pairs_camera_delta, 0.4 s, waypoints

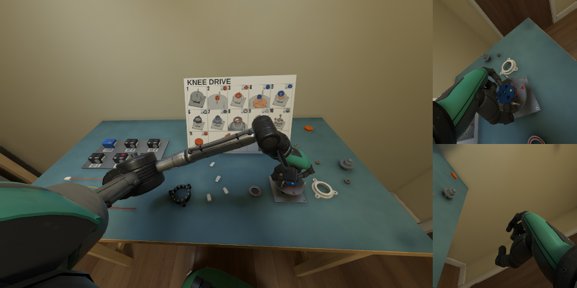R 570 132 286, 57 20 79, 6 -98 21, 22, tips 17 21 107, 17 73 108, 6 44 75, -10 40 66, -22 39 59. L 229 112 456, 6 72 70, -99 11 -2, 25, tips 15 -20 107, 17 -75 108, 7 -45 63, -10 -43 56, -22 -42 51. Base. Head 22 36. Camera 450, -5 -73 -68

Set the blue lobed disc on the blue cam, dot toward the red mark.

R: position x=+0 y=+0 z=+0 thumb thumb_x=+0 thumb_y=+0 thumb_z=+0 index index_x=+0 index_y=+0 index_z=+0 middle middle_x=+0 middle_y=+0 middle_z=+0 ring ring_x=+0 ring_y=+0 ring_z=+0 little little_x=+0 little_y=+0 little_z=+0 | L: position x=-1 y=+0 z=+0 rotation rx=+0.0 ry=+0.0 rz=+0.0 grip=+1 thumb thumb_x=+0 thumb_y=+2 thumb_z=+0 index index_x=+0 index_y=-1 index_z=+0 middle middle_x=+0 middle_y=+0 middle_z=+0 ring ring_x=+0 ring_y=+0 ring_z=+0 little little_x=+1 little_y=+1 little_z=+0 | base forward=+0 left=+0 turn_left=+0.0
